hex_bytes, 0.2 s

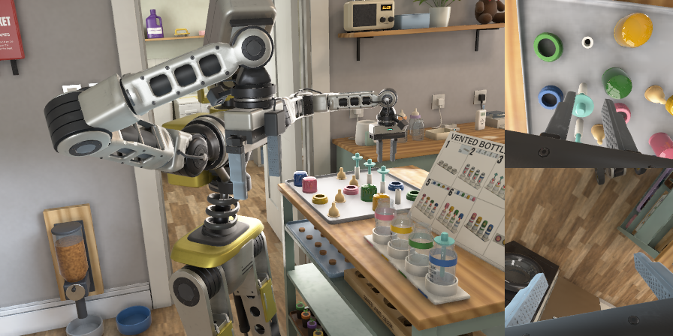R -3 231 713, 0 100 0, 48 0 88, 110. L 438 447 1541, 0 100 0, -99 0 -13, 34. Base. Camera 598, -2 28 96, 100 6 0

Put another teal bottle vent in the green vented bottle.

8008008008008008000006A57BC828800800800B00800800800
